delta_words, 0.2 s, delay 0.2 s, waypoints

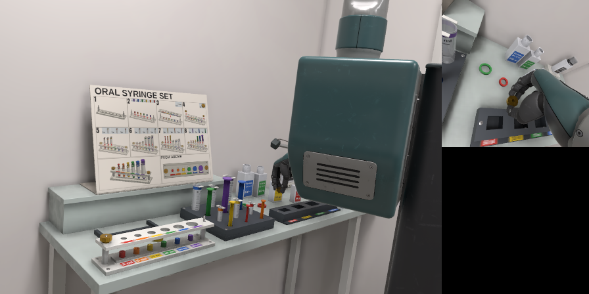R 238 312 1262, 0 100 1, -33 -1 94, 18, tips 14 28 124, 24 61 126, 6 61 125, -10 40 59, -21 40 53. Base. Camera 411, 1 15 99, 100 -10 0

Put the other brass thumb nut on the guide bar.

R left 46 up 25 near 85 ccw 17 close 14t502515496i498491497m499494498r500501498l500501498 B500500500
